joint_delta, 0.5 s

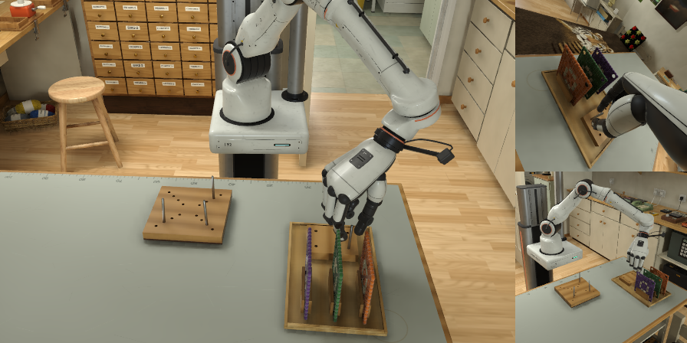R joints -34 35 82 -64 86 87, 655 233 77, 0 0 -100, 45 -89 0, 7, tips 21 46 177, 22 87 178, 9 62 105, -14 57 94, -30 55 84. Torso joints 455. Base. Camera 1461 37 772, -83 0 -56, 0 100 1

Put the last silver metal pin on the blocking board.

R499498504500499502493t500506500i501496501m500500500r500500499l500500500 B500500500
